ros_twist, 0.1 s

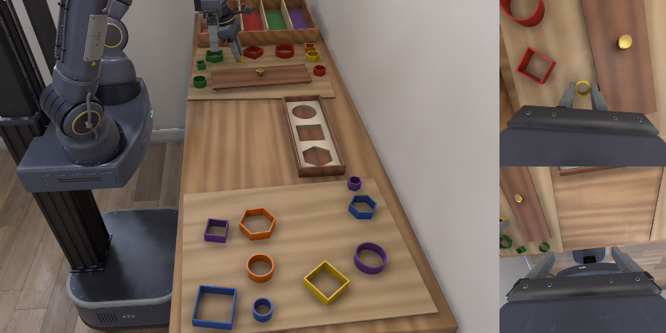R 398 37 274, 1 0 -100, -2 -100 0, 110. L 468 358 59, 29 -7 -95, -26 -97 0, 29. Base. Camera 435 -1019 750, 4 74 -67, 100 -6 -1

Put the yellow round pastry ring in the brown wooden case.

right_twist: {linear: {x: 0.162, y: -0.167, z: -0.083}, angular: {x: -0.02, y: -0.17, z: -0.14}}
right_gripper: {position: 0.110}
left_twist: {linear: {x: 0.079, y: -0.143, z: 0.056}, angular: {x: 0.00, y: 0.00, z: 0.00}}
left_gripper: {position: 0.024}
cmd_vel: {linear: {x: 0.000, y: 0.000}, angular: {z: 0.00}}
